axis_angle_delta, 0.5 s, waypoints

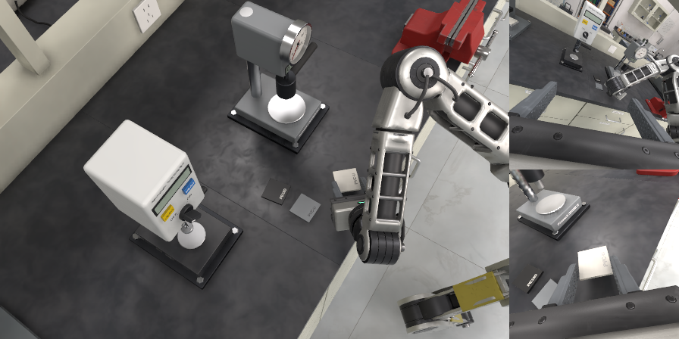R 347 -337 56, -5 -82 -57, -100 7 0, 49. L 346 90 273, 47 -84 -28, -79 -54 29, 110. Camera 553 46 953, -2 -46 -89, -98 19 -8

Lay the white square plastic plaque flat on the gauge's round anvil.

right position: 9.8 2.8 2.5; rotation: 0.00 0.00 1.00 16.6; gripper: 3.8
left position: 0.0 0.0 0.0
